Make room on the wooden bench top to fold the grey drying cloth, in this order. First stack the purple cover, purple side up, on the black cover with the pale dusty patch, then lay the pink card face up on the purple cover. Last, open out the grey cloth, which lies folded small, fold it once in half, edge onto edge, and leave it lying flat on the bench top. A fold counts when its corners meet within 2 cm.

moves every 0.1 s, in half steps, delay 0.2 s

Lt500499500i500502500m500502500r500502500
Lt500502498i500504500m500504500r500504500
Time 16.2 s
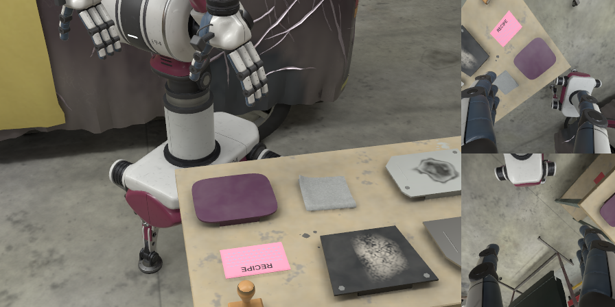C535 R417627538500600500581500442126t500425645i523574647m500574647r477574647e366579598 L496627485500600500419500558126t500575645i523427647m500427647r477427647e459566556

Lt500489503i500518505m500518505r500518505
Lt500472508i500518505m500518505r500518505
Lt500472508i500518504m500518504r500518504
Lt500468505i500514502m500514502r500514502
Lt500467501i500510500m500510500r500510500
Lt500466498i500508500m500508500r500508500
Lt500466494i500507499m500507499r500507499
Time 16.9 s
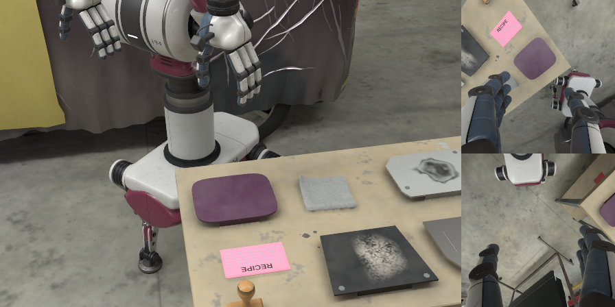C535 R417627538500600500581500442126t500425645i523574647m500574647r477574647e366579598 L496627485500600500419500558085t500550652i523448651m500448651r477448651e459566556

Lt500466489i500506499m500506499r500506499
Lt500467486i500506499m500506499r500506499
Lt500471483i500506498m500506498r500506498
Lt500478483i500506498m500506498r500506498
Lt500485484i500505498m500505498r500505498
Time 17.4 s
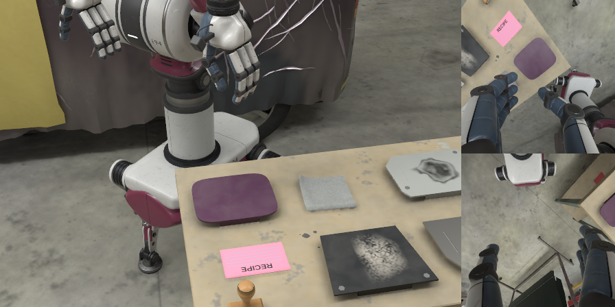C535 R417627538500600500581500442126t500425645i523574647m500574647r477574647e366579598 L496627485500600500419500558028t500504645i523459651m500459651r477459651e459566556

L503504500501498501500t500490486i500505498m500505498r500505498
L513516501502492507500t500494490i500505498m500505498r500505498e502506483
L524532500502484515500t500497492e504512466
L537548501506474524500t500499495m500502499r500502499e514516445
L547558502509468529500t500500497e523520429
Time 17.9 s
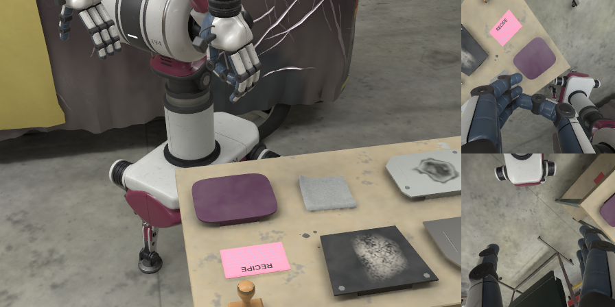C535 R417627538500600500581500442126t500425645i523574647m500574647r477574647e366579598 L497628485498600500417498556000t500479621i523467648m500467648r477467648e460566554

L550564502507466531500t500501497e530526422
L550566502506466532500t500501497e537532417
L550566502507466531500t500500496e542536417
L551564503507466531500t500499496e561530426
L551564503507466531500e577520441
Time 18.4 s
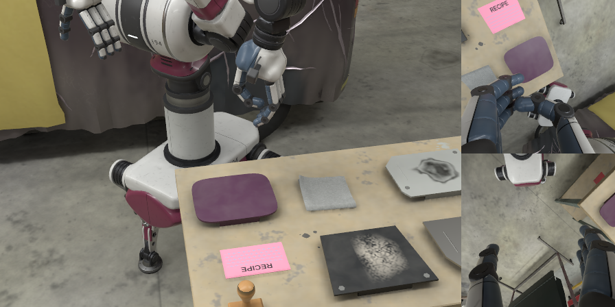C535 R417627538500600500581500442126t500425645i523574647m500574647r477574647e366579598 L507643485472596502409472531000t500479616i523469647m500469647r477469647e466572536

L548566503507466531500e591516450
L548568503507466531500t500501500e595520454
L544572505506468529500t500500501
L528584501503474527500t500500501
L508592500503482521500t500500499
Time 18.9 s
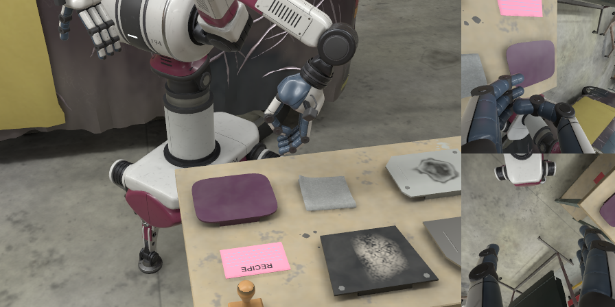C535 R417627538500600500581500442126t500425645i523574647m500574647r477574647e366579598 L520661486446584496416446500000t500478612i523469647m500469647r477469647e487578520

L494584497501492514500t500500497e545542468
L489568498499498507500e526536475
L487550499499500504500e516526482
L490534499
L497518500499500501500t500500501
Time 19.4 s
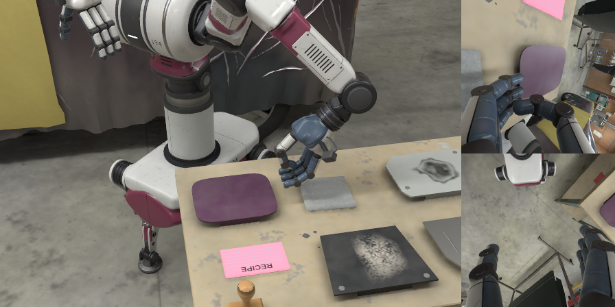C535 R417628538500600500581500442126t500425645i523574647m500574647r477574647e366579598 L522682485433573490428432489000t500479611i523469647m500469647r477469647e503588511

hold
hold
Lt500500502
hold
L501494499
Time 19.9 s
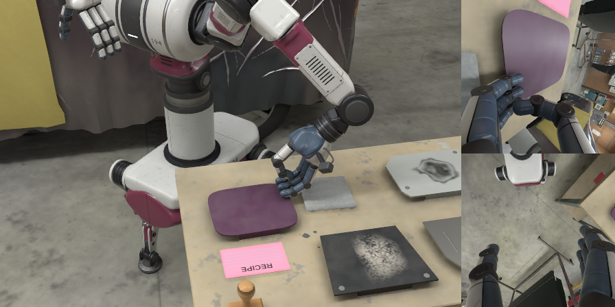C535 R417628538500600500581500442126t500425645i523574647m500574647r477574647e366579598 L521687485431572489429430489000t500478611i523469647m500469647r477469647e506591510

L503486497500498500500t500500499
L512486489t500500498
L526492477500496500500
L534498468
L538500467500496500500
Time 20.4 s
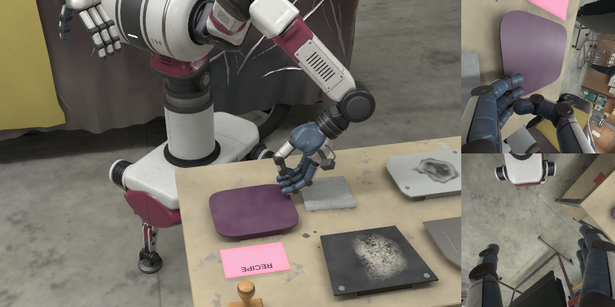C535 R417627538500600500581500442126t500425645i523574647m500574647r477574647e366579598 L522684484432572488429431488000t500479612i523469647m500469647r477469647e506590510

L533510473500496500500
L522524482500496500500t500500501e519526488
L499526486
L474518487t500500502
L460506491
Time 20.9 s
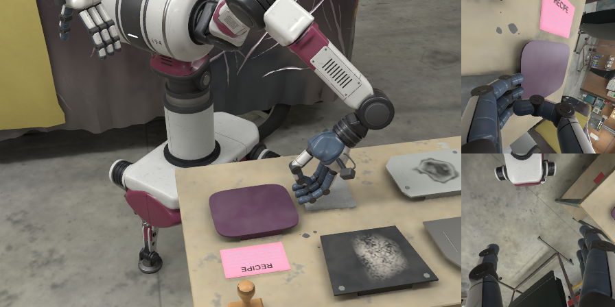C535 R417627538500600500581500442126t500425645i523574647m500574647r477574647e366579598 L530686477432572487430430486000t500478611i523469647m500469647r477469647e512595508

L459502495
L467502495t500500499
L473502494t500500498
L487502496m500500501
L503502500i500499500
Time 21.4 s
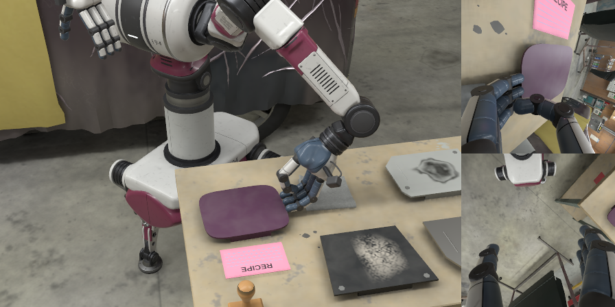C535 R417627538500600500581500442126t500425645i523574647m500574647r477574647e366579598 L522689475432572486429431486000t500479613i523469647m500469646r477469647e507594508

L510502501m500499501r500499500
hold
Lt500500501
L500500500m500500499
Lt500500502
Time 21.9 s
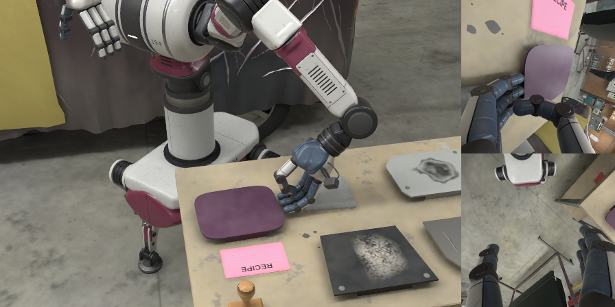C535 R417627538500600500581500442126t500425645i523574647m500574647r477574647e366579598 L522689475432572486430431486000t500478611i523469647m500469647r477469647e507594508

Lt500500502
L504504501
L508506500t500500499
L510508498
L504510498
L500510500
L500508500
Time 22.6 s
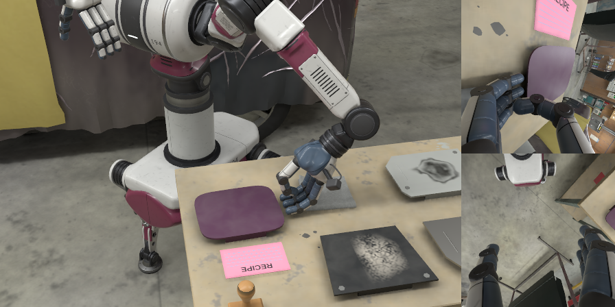C535 R417627538500600500581500442126t500425645i523574647m500574647r477574647e366579598 L523690474432572486430430486000t500478612i523468647m500469646r477468646e509595507

L500508500
L500510500
L500510500t500500501i500501500r500501500
L500498500i500499501m500499501r500499501
Lt500500502i500497501
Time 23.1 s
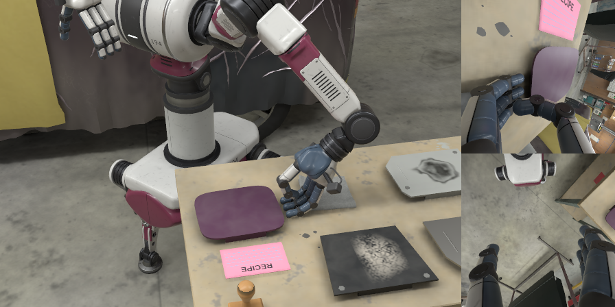C535 R417627538500600500581500442126t500425645i523574647m500574647r477574647e366579598 L523692474432572486429431486000t500478611i523470646m500469646r477469646e510596507

L497498500m500497501r500497501
Lt500500499m500499500r500499500
Lr500499500
hold
L494502497500502500500i500500499r500499499
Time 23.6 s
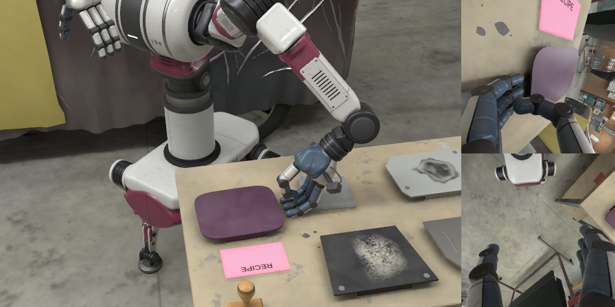C535 R417627538500600500581500442126t500425645i523574647m500574647r477574647e366579598 L523692475432572486429431486000t500479612i523469647m500469647r477469647e510596507

L481502494r500500499
L471502493
L467502495t500500501
L474502496
L484502497i500500501r500500501
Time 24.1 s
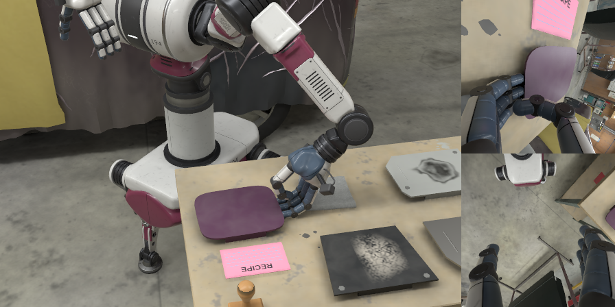C535 R417627538500600500581500442126t500425645i523574647m500574647r477574647e366579598 L519692474432572487429431486000t500479611i523469646m500469646r477469646e508596507

Lt500500502i500501502r500500502
hold
Lt500500499i500500502m500499501r500500502
L499502499499500504500
L501498499498500517500i500499500r500499500
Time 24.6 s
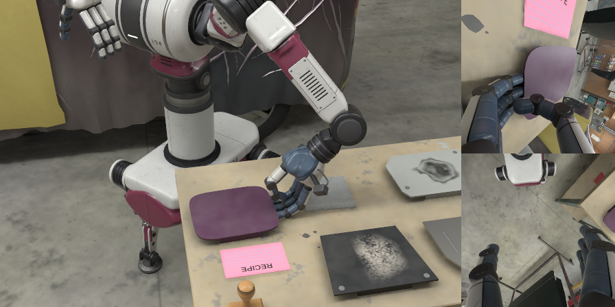C535 R417627538500600500581500442126t500425645i523574647m500574647r477574647e366579598 L517692473432572487429431486000t500479613i523470647m500469647r477470647e505595507

L503496500495500533500
L507494501492500539500i500500498m500501499r500500498
L509492502492500536500i500499497r500500497
L503496500496500523500t500500501i500498497m500502498r500499497
L496500499i500499497r500500497
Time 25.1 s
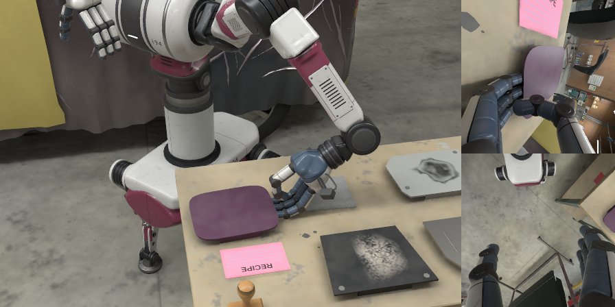C535 R417627538500600500581500442126t500425645i523574647m500574647r477574647e366579598 L517690473419556484445417489000t500479611i523469647m500469647r477469647e516598507

L480500495t500500502i500499500r500500499e488502495
L466500493499500501500t500500502i500499502r500500502
L457502491
L459502492
L473500494t500500498i500501501m500500502
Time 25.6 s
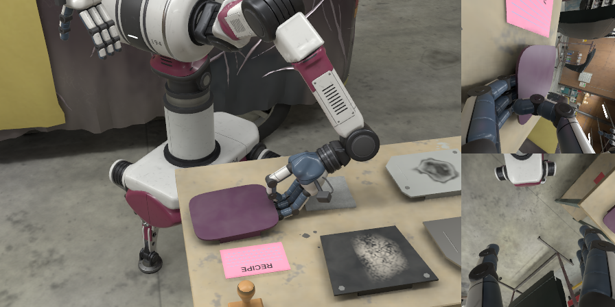C535 R417627538500600500581500442126t500425645i523574647m500574647r477574647e366579598 L513690472415550484451413491000t500479612i523468646m500469646r477468645e520599507

Lr500501501
Li500502501m500501503
Lr500502501
Li500503500m500502501r500502500
L499500501500500506500i500503499m500503498r500502499
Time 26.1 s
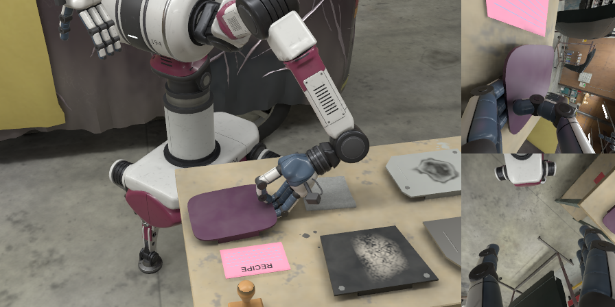C535 R417627538500600500581500442126t500425645i523574647m500574647r477574647e366579598 L509690471415550484451413491000t500478611i523469647m500468648r477469647e517598507

L503496503498500514500
L501496501495500517500
L497496500496500513500t500500502i500498499m500498498r500499499
L490498499t500501500
L486498498t500502497m500499498
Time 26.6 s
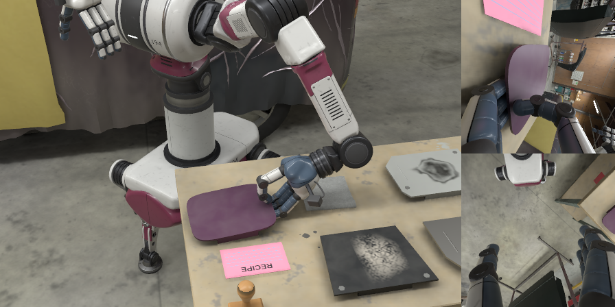C535 R417627538500600500581500442126t500425645i523574647m500574647r477574647e366579598 L509689472411542483459409492000t500479611i523469647m500469647r477469647e521600507

L489500498t500504499
Lt500501497i500502500m500502500r500502500
Lt500499499i500503500m500503502r500504500
hold
hold
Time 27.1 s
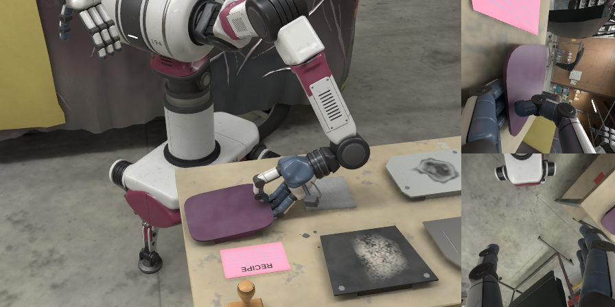C535 R417627538500600500581500442126t500425645i523574647m500574647r477574647e366579598 L507689471410541483460409492000t500481609i523468646m500468645r477468646e521600507

Lt500499502i500509500m500509500r500509500
Li500510501m500512500r500510501
hold
Lt500499501
Lt500498498
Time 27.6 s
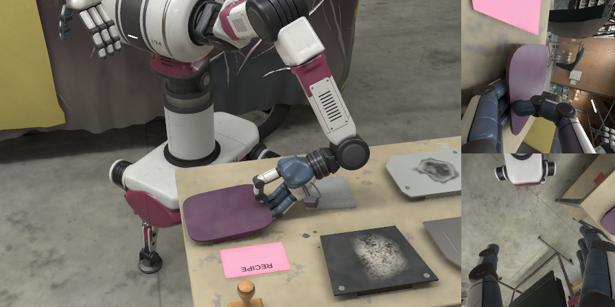C535 R417627538500600500581500442126t500425645i523574647m500574647r477574647e366579598 L507689471410541483460409492000t500480610i523471648m500471648r477471648e522600507

Lt500498494i500507499m500509498
hold
hold
hold
L501492501500500503500
L501486501500498506500
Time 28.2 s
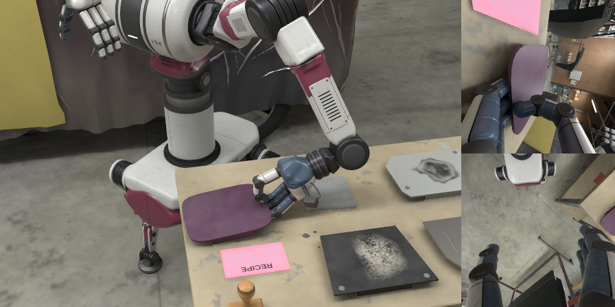C535 R417627538500600500581500442126t500425645i523574647m500574647r477574647e366579598 L507689471410541483460409492000t500480608i523472649m500472649r477472649e521600507

L501476501498498509500
L501470501496500510500
L504468501499500510500
L504474501499500510500
L501484501
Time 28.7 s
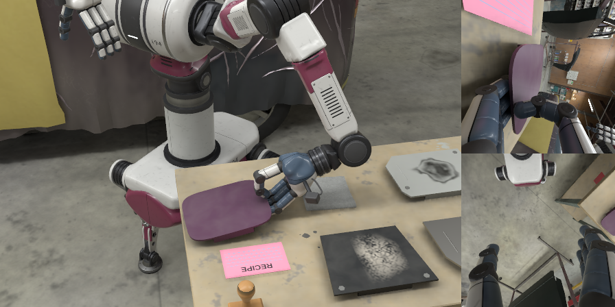C535 R417627538500600500581500442126t500425645i523574647m500574647r477574647e366579598 L507685471409537482464407493000t500481607i523470649m500470649r477470649e522599509

L501494501
hold
hold
hold
L507486498497494506500
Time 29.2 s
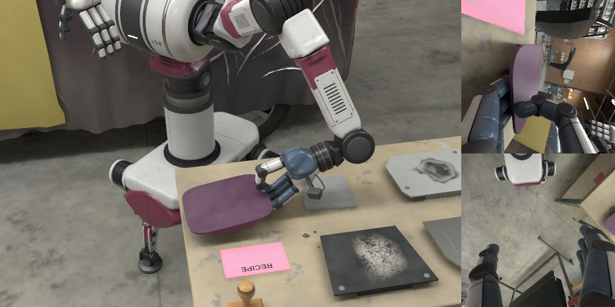C535 R417627538500600500581500442126t500425645i523574647m500574647r477574647e366579598 L507682471408534482467406493000t500482608i523470649m500470649r477470649e524598510

L518474495498488509500e507494507
L529466491498480511500t500497502e512490511
L536466490496474513500e516486515
L542474486496466510500t500496502e503492505
L545486486499464504500t500496502e494496500
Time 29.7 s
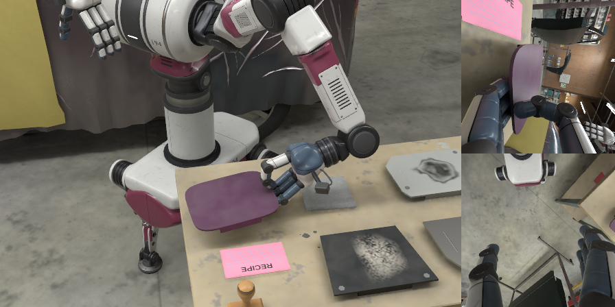C535 R417627538500600500581500442126t500425645i523574647m500574647r477574647e366579598 L511678470408530474471405491000t500481607i523469649m500470649r477470649e525596511

L543494485499462501500e500492506
L542492484499462501500t500498498e493494502
L543492485500462503500e484500494
L543494485500462503500e489496498
L543494485497462503500e490494499
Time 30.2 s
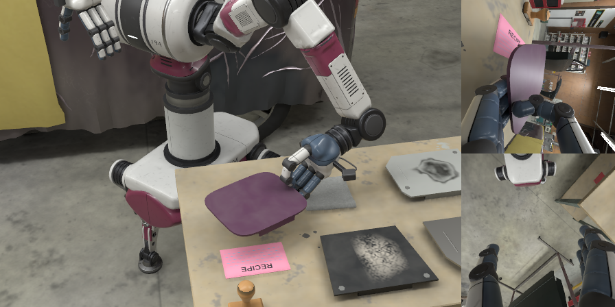C535 R417628538500600500581500442126t500425645i523574647m500574647r477574647e366579598 L522674465421527445477404485000t500479608i523469649m500469649r477469649e524594512

L543494485497462503500e483502492
L542496484499462501500e483498495
L543498482500460500500e487496499
L543500482500460503500e480502493
L543502482500462503500e475506489
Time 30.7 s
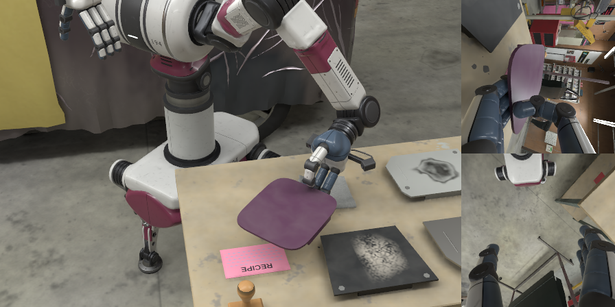C535 R417628538500600500581500442126t500425645i523574647m500574647r477574647e366579598 L534674460444527422484404477000t500480607i523469649m500469649r477469649e519594510

L543504479500462500500
L541504478500462500500
L543502479500462500500
L541502481500462500500
L540502479500462500500
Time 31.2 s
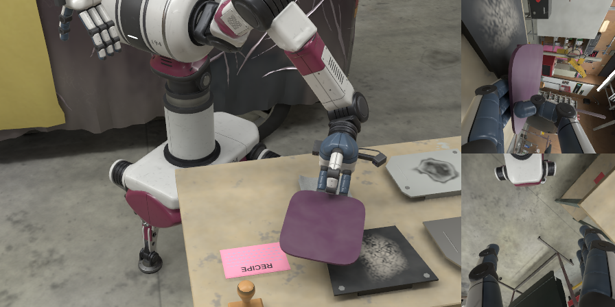C535 R417628538500600500581500442126t500425645i523574647m500574647r477574647e366579598 L547675454475529408493404472000t500481608i523469649m500469649r477469649e515594509

L537502480500464500500
L532500483500470500500
L526500486500474500500
L521500489499480501500
L514498491497486500500
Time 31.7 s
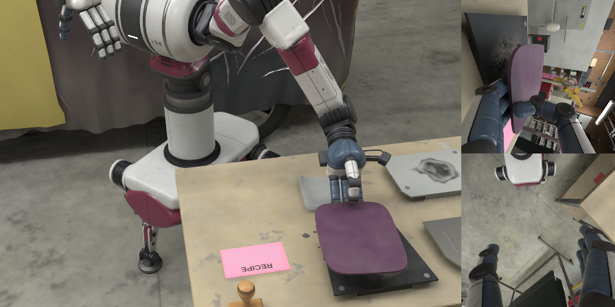C535 R417627538500600500581500442126t500425645i523574647m500574647r477574647e366579598 L558677449505531405502405469000t500480608i523469649m500469649r477469649e512592510

hold
hold
L500496503
hold
L500496500497500497500
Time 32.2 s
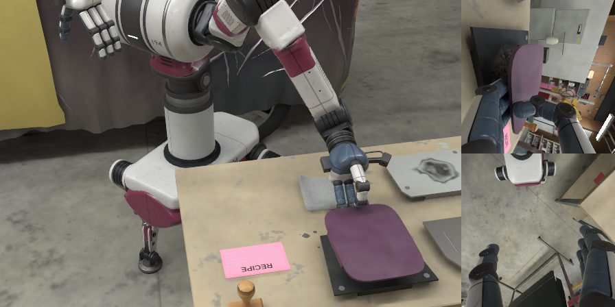C535 R417627538500600500581500442126t500425645i523574647m500574647r477574647e366579598 L561677447515531406506405470000t500481608i523469649m500469649r477469649e511592510

hold
L499496501
L500500503500500500500
L501508501503500500500e497508495
L501516499506500500500
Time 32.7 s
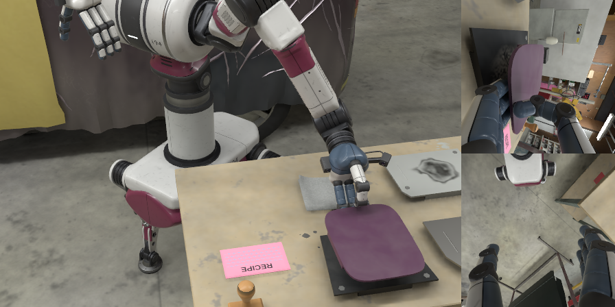C535 R417627538500600500581500442126t500425645i523574647m500574647r477574647e366579598 L561677447515531406505405470000t500480608i523469649m500469649r477469649e510592509

L500520497510498501500
L500518497513498504500
L501514496514500502500
L501512496514500502500
L500510497514500502500
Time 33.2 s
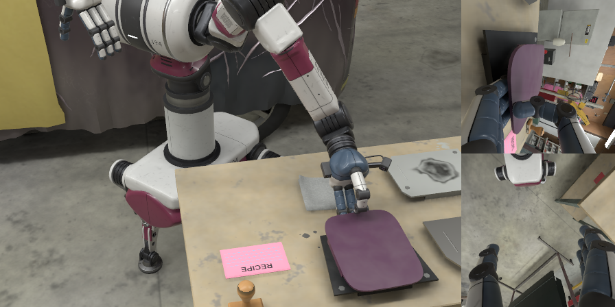C535 R417628538500600500581500442126t500425645i523574647m500574647r477574647e366579598 L562682446515539409506408462000t500480607i523469649m500469649r477469649e509593508

L500504497511500502500t500500499
Lt500502497
Lt500504498
Lt500504499
Lt500503498i500505499
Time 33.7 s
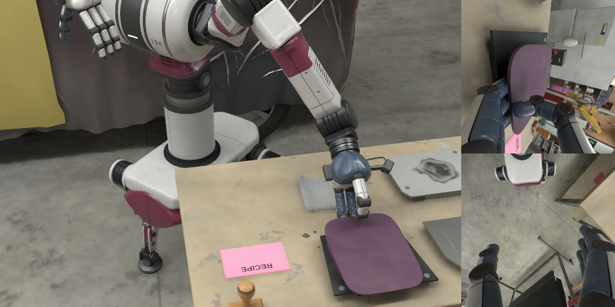C535 R417627538500600500581500442126t500425645i523574647m500574647r477574647e366579598 L562685445514549414508413452000t500481606i523474648m500474648r477474648e508592509

Lt500504502i500493500m500494500r500493500
Lt500501504i500491499m500490499r500491499
Lt500498506i500492498m500492498r500493498
Lt500496505i500493497m500493497r500493497
Lt500496504i500495497m500496497r500495497
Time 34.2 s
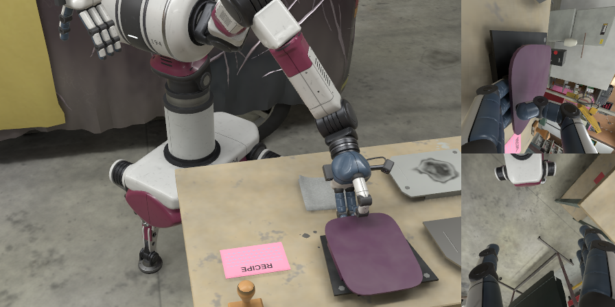C535 R417627538500600500581500442126t500425645i523574647m500574647r477574647e366579598 L562684445514549414508413452000t500485606i523471648m500471648r477471648e508592509

Lt500497503i500499498m500499498r500498498
hold
hold
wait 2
L497500519503500500500
L496502534
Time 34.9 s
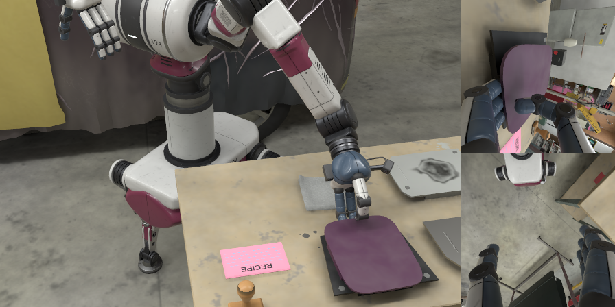C535 R417627538500600500581500442126t500425645i523574647m500574647r477574647e366579598 L562684445514549414508413452000t500480613i523464645m500464645r477464645e508592509

L494500540501502501500
L493502534504502501500
L497504519516500503500e472496499
L499506501530500505500e459496498
L500508494539500508500e470492503
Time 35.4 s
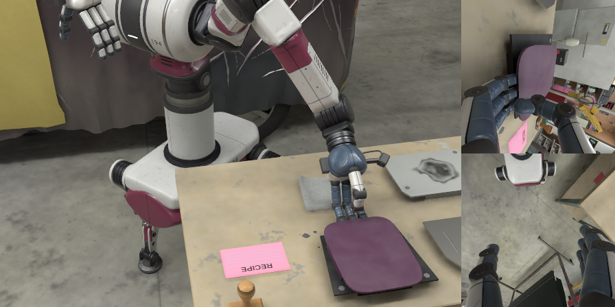C535 R417627538500600500581500442126t500425645i523574647m500574647r477574647e366579598 L561685453514551415508414450000t500480613i523464645m500464645r477464645e508590510

L501508499537500506500t500500499i500507503m500507503r500507503e479490505
L500506521523500502500t500500498i500507503m500507503e476498500
L492502541510500501500i500504502m500504502r500504502e476498500
L492496541506500500500t500499498i500501500m500501500
L496496523503500500500t500499499
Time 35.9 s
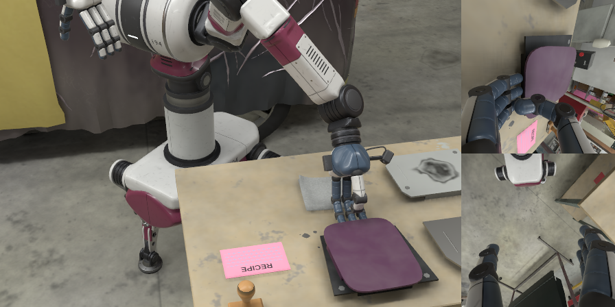C535 R417627538500600500581500442126t500425645i523574647m500574647r477574647e366579598 L561688455511572431511430429000t500480612i523468647m500468647r477468647e500589510

Lt500499500r500499499
hold
Lt500500501
L501498501t500500502
R500500500 L500490503504500501500t500520523i500508500m500508500r500508500
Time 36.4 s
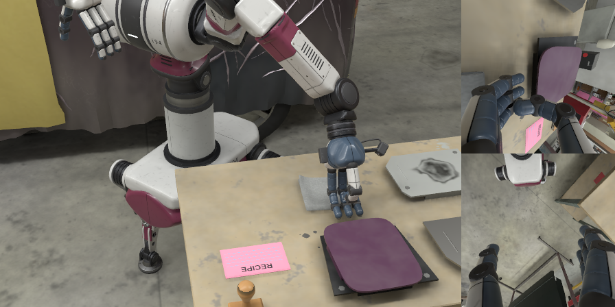C535 R417628538500600500581500442126t500425645i523574647m500574647r477574647e366579598 L559687460511573433511432427000t500479611i523469647m500469647r477469647e498588511

L498462511514500502500t500549533i500499500m500499500r500499500e476476518
L495434514526500504500t500555530i500490500m500490500r500491500e453474522
L493424502536500508500t500554517i500479499m500479499r500480500e448484516
L482434484541500508500t500545506i500474500m500474500r500475500e449504503
L454460467541498505500t500532501
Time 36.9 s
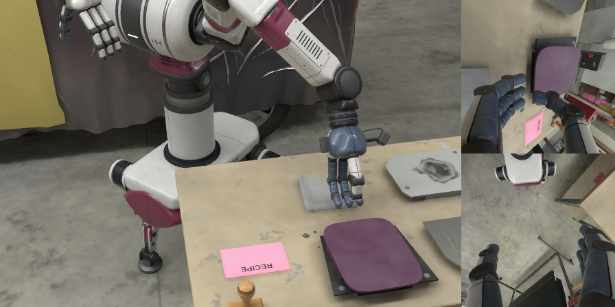C535 R417628538500600500581500442126t500425645i523574647m500574647r477574647e366579598 L559680462509580440512440421022t500510640i523470647m500470647r477469647e493585514

L424484456537498504500
L407498451530500505500t500509497i500496499m500496499
L407506454524500506500
L407510454523498504500e450546487
L403512453523500504500t500501500e460548485
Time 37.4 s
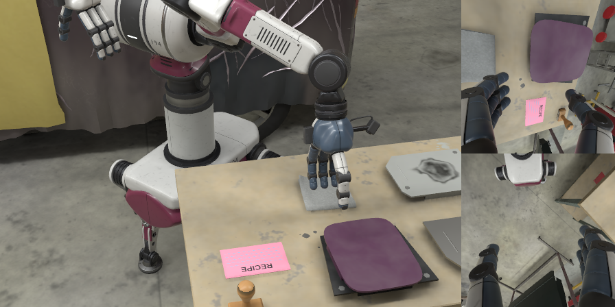C535 R417628538500600500581500442126t500425645i523574647m500574647r477574647e366579598 L545671454505595470516469406093t500556646i523444647m500444647r477445647e478591512

L403512453524500506500e474550482
L410512454523500504500
L415520456520500505500
L427532464517500505500
L458548478510500504500
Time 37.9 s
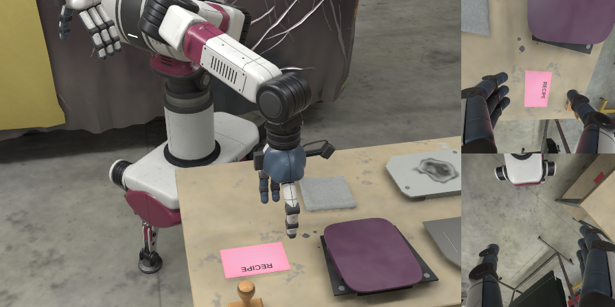C535 R417628538500600500581500442126t500425645i523574647m500574647r477574647e366579598 L520674443502600492517491402096t500558645i523444646m500444646r477445647e468603508

L484554491
L499546499
L500532500
L500516500
hold
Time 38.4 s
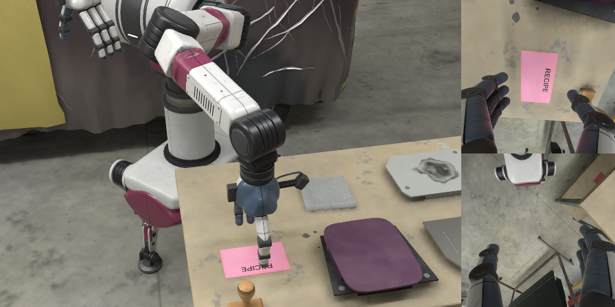C535 R417628538500600500581500442126t500425645i523574647m500574647r477574647e366579598 L509685438500600500517500402096t500558645i523444646m500444646r477445647e468612504

hold
L500512500
L500526500
L500534500
L501534499e498524493
